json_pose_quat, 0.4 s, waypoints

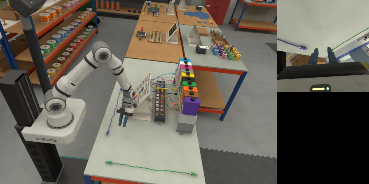R 450 66 92, -11 -63 -77, 82 -49 29, 28. Base. Camera 568 -785 1066, -2 78 -62, 99 8 7
{"arm": {"position": [0.450, 0.066, 0.092], "rotation": [0.274, 0.840, 0.422, -0.205], "gripper": 0.028}, "base": [0.000, 0.000, 0.000]}

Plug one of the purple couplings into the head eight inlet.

{"arm": {"position": [0.369, 0.061, 0.096], "rotation": [0.313, 0.685, 0.583, -0.306]}}
